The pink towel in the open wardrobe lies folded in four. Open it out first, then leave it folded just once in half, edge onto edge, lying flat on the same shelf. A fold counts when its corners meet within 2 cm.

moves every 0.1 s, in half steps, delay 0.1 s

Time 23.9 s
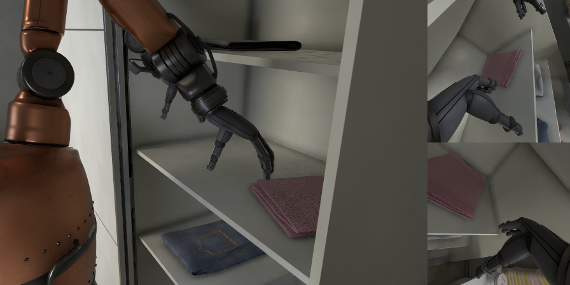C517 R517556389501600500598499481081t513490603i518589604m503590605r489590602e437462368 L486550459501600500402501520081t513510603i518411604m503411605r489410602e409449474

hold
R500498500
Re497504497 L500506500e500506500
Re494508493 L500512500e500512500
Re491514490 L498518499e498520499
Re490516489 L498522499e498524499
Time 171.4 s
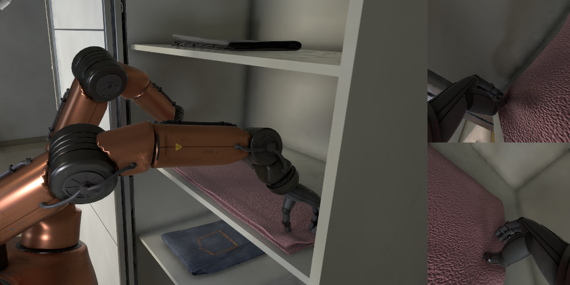C517 R553594404503600501599497512040t513513605i518565605m503565606r490566602e455549372 L458595532483593531547536419000t514462602i516452605m504453605r489458602e442523439

R493468495i500501500m501500500 L498494506t498512502i502496499m500495499r500493499
R485470485499500497500i500501500 L496494505t498513502m500495499r500494500
R475472476501500494500t501500500 L496494505t498514502i500495500m500494500r500494500
R468472469501500492500 L496494505t499512501
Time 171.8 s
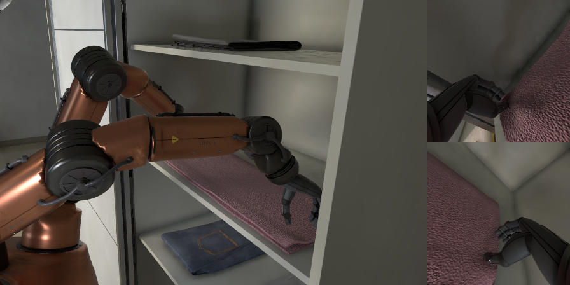C517 R551588403504600500599496512040t512513605i518566605m503566606r490566602e454546370 L457594533483594531547535419010t513470604i518448605m504448605r489449602e441523440

R466472468501500494500 L498494504t499513501i500496501m500496501r500495500
R466472468501500494500 L498494504t499511500i500497500
R468474469501500494500 L498494504
R467474466501500494500 L498486499t500505500r500499500
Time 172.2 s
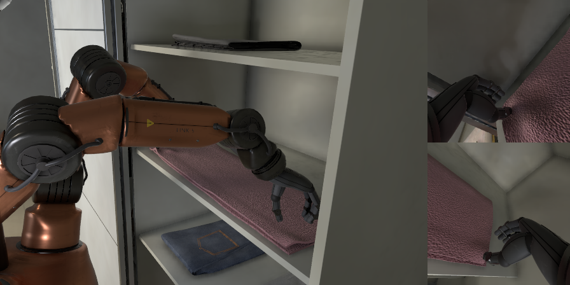C517 R545582396509600501599491512040t513513605i518566605m504566606r490566602e445536363 L457593534483594531547535419026t512482605i518443606m504443605r489443602e441523440

R470476469501500494500 L500476496t501502500e482492496
R480484480 L501470492t501497500e478492495
L501472494t501494500e483494495
R500498500 L502484496t501494500
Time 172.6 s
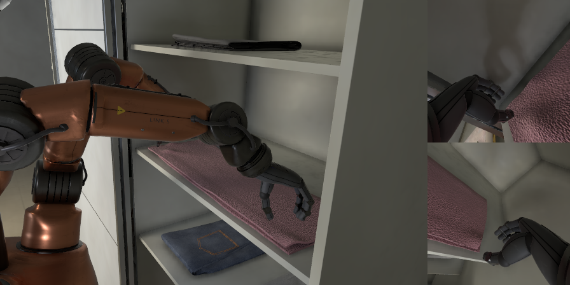C517 R539577390514599501598486512040t513513605i518566605m504566606r490566602e437530358 L457589534483594531547535419031t512486604i518442605m504443606r489442602e438521440

Lt500495500
hold
hold
L484494476494502513500t500501500i500499500m500498500r500498500
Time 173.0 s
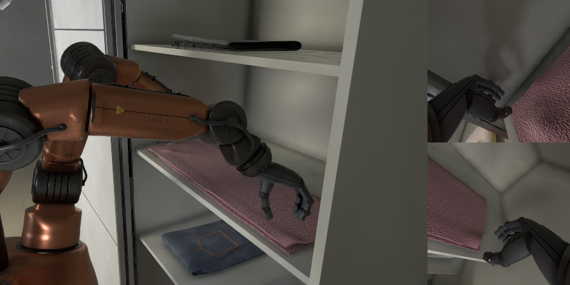C517 R539577390513599502598487512040t513513605i518566605m504566606r490566602e437530358 L457587533483593531547536419024t513479604i518442605m504443606r489442602e436521439

L469490451491506526500t500503500i500497500m500497500r500497500
L463490440488508532500
L463494440488506532500t500503500i500497500m500497500r500497500e468496469
L461502444488508532500
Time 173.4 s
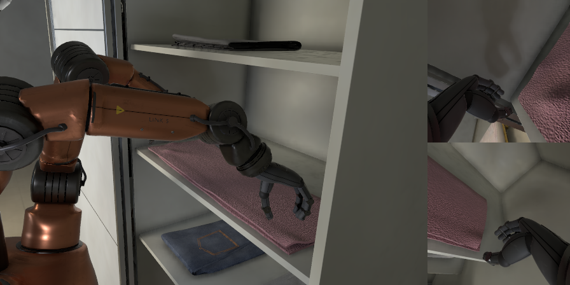C517 R539577390513599502598487512040t513513605i518566605m504566606r490566602e437530358 L452585526472592528539537416027t512481604i518441605m504440606r489440602e433521433

L460510447489512530500t500502500i500498500r500498500
L460518447489514530500
L457526449489514530500t500502500i500498500m500499500r500499500
L456530450491514531500i500499500e475504472
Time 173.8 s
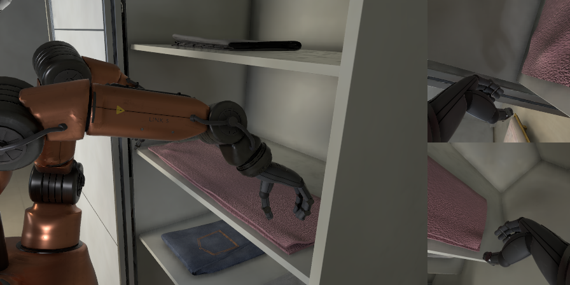C517 R539577390513599502598487512040t513513605i518566605m504566606r490566602e437530358 L444586514454585523524537410032t512483604i518438605m504438606r489437602e426521426

L459528454491514526500
L475518472495508517500
L491506490
hold
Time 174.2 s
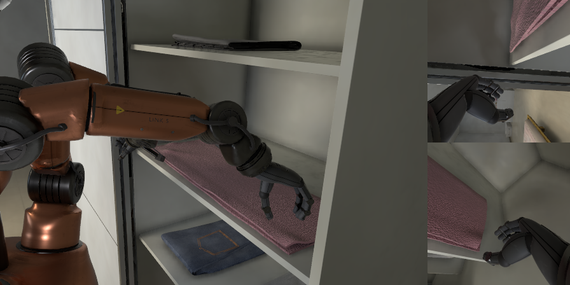C517 R539577390513599502598487512040t513513605i518566605m504566606r490566602e437530358 L434592504439575524506535406035t512484604i518437605m504437606r489437602e422522420

L502500501498500499500
hold
L499500497499500502500
L495508487494500508500
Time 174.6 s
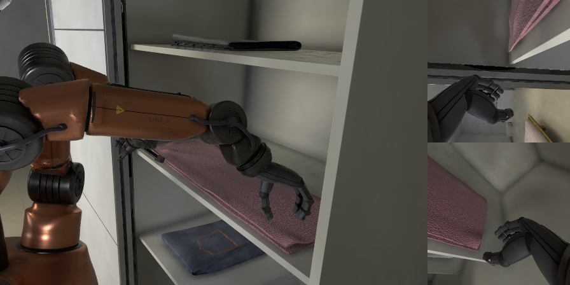C517 R539577390513599502598487512040t513513605i518566605m504566606r490566602e437530358 L434592504438575523506534406035t512484604i518437605m504437606r489437602e422522421

L490516474488498517500
L486520468484498521500
L488518468485498520500
L492510479491498511500
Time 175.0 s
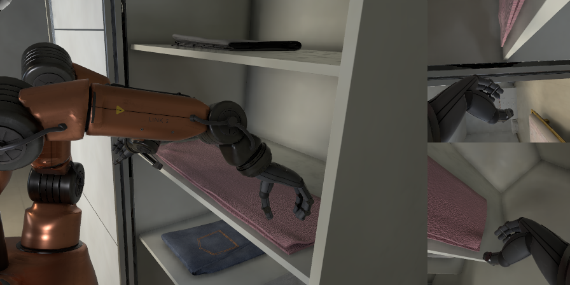C517 R539577390513599502598487512040t513513605i518566605m504566606r490566602e437530358 L432595499431570518504528404035t512485604i518437605m504437606r489437602e423521422

L496502494498498506500
L498500499
hold
L498498499497500501500t500504500i500496500m500496500r500496500
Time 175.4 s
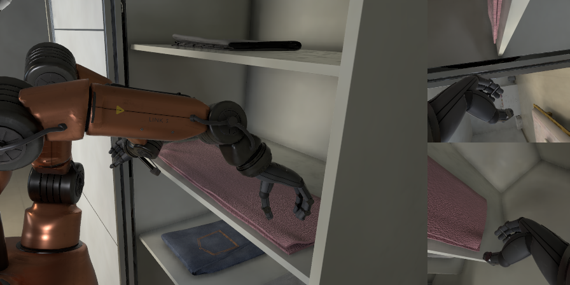C517 R539577390513599502598487512040t513513605i518566605m504566606r490566602e437530358 L431596496426566514503524403035t512485604i518437605m504437606r489437602e424521422

L492494494492498509500e494492515
L484488487487498520500t500505500i500495500m500495500r500495500e495490522
L480486485482498527500t500505500i500496500m500495500r500495500e498492521
L480486485481496529500t500505500i500496500m500495500r500495500e500494520
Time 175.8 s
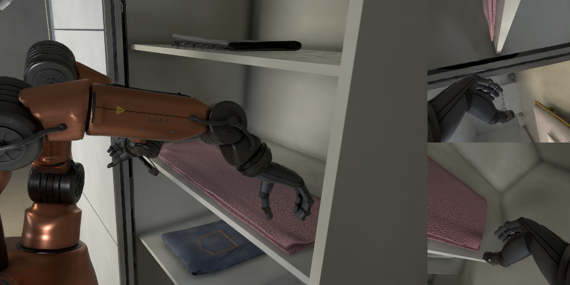C517 R539577390513599502598487512040t513513605i518566605m504566606r490566602e437530358 L429595494422561510502519402043t512488604i518433605m504433606r489433602e422520425

L480486485482496527500t501505500i500495500m500495500r500495500e501496518
L479484484482496527500t501505500i500495500m500496500r500496500e502494516
L479484484482496527500t500506500i500494500m500494500r500494500e502494516
L479486484481496529500t500505500i500495500e504496517
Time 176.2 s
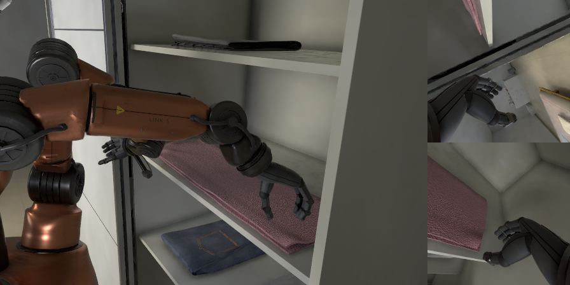C517 R539577390513599502598487512040t513513605i518566605m504566606r490566602e437530358 L425591491411545501502506400054t513494605i518427605m504427606r489427602e422519428

L479488484481498529500t500506500i500494500m500494500r500494500e504496517
L479488484483498525500
L487490490491498516500t500503500
hold
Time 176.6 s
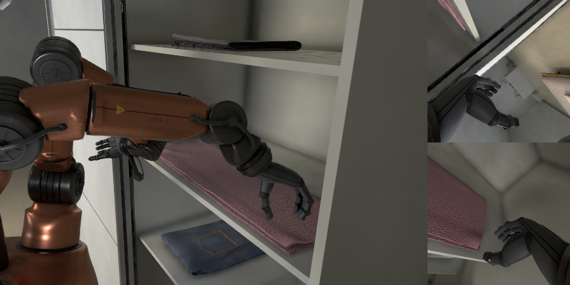C517 R539577390513599502598487512040t513513605i518566605m504566606r490566602e437530358 L420588487403526494504493400068t513501605i518420605m503421606r489420602e423518432

L500500500499498502500
hold
hold
R469486480501500498500t500495500i500504500m500505499r500505500 Lt500502500i500497500m500497500r500497500
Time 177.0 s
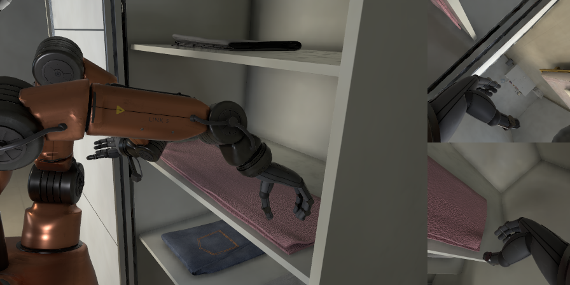C517 R539577390513599502598487512040t513513605i518566605m504566606r490566602e437530358 L419587487403522493505491401070t513502605i518420605m503420606r489419602e423518432

R439474460502500496500t500494500i500505500m500506499r500506500 Lt500504500i500495500m500495500r500495500
R422466449500500496500t500491500i500508500m500509500r500509500 Lt500504500
R424468449499500497500t500495500i500505500m500504500r500504500 Lt500504499i499497499m500495499r500496500
R428470451501500498500t500491500i500509500m500508500r500508500
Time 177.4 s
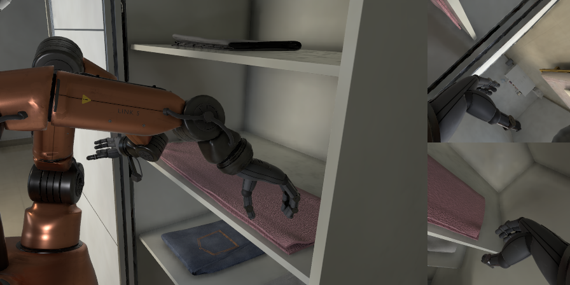C517 R531574385515599502598484512049t513509605i518570605m504570605r490571602e426524352 L419587487403523493505491401077t512505605i518415605m503416606r489416602e423518432

R427470453502500496500t500495500i500505500m500505500r500505500 Lt500504499i500496499m500496500r500496500
R425468452t500490500i500510500m500510500r500510500
R425468452501500498500t500494500i500506500m500506500r500506500
R426470450501500498500t500491498i500509499m500510500r500507500
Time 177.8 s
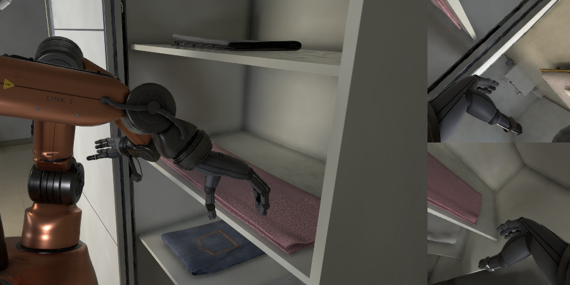C517 R513566373519598502598481512069t513499605i518580606m503580605r490580602e407519344 L419587487403523493505491401081t512510603i518410604m503411605r489411602e424518432

R431472453499500497500r500506500
R457482473t500495499
R486492492500500500500
hold
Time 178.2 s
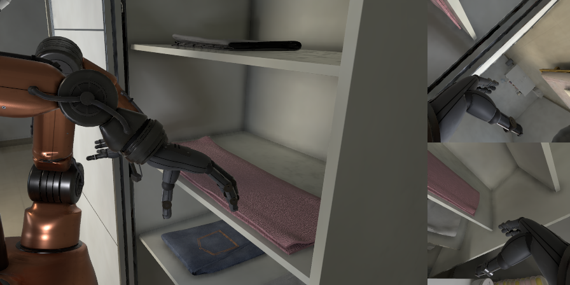C517 R499561364521598502597479512081t513490603i518589604m503589605r489589602e392518341 L419587486403523493505491401081t512511603i518410604m503411605r489410602e423518432

hold
R498500499
hold
hold
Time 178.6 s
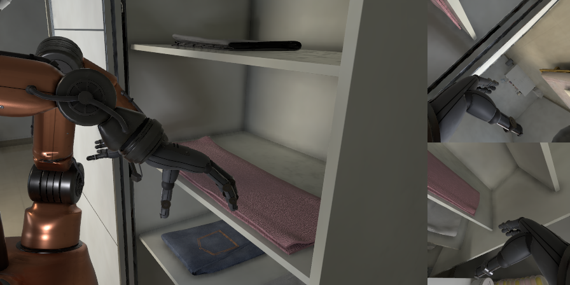C517 R500561364520598502597479512081t513489603i518589604m503590605r489590602e391518341 L419587487403523493505491401081t512511603i518410604m503411605r489410602e423518432

hold
hold
hold
hold
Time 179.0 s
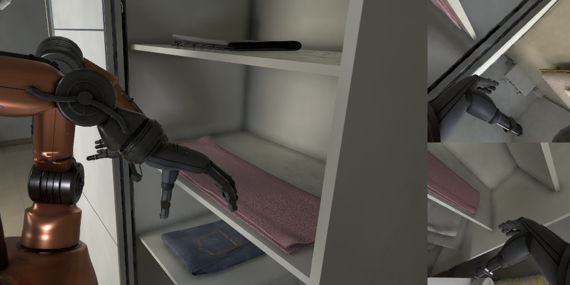C517 R499561364520598502597480512081t513489603i518589604m503590605r489590602e391518341 L419587487403523493505491401081t512511603i518410604m503411605r489410602e423518432

hold
hold
hold
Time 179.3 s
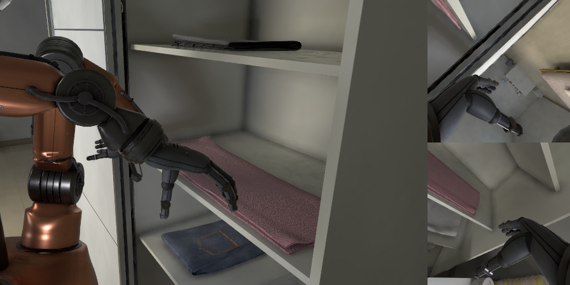C517 R500561364520598502597480512081t513489603i518589604m503590605r489590602e391518341 L419587487403523493505491401081t512511603i518410604m503411605r489410602e423518432

hold
hold
hold
hold
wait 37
done
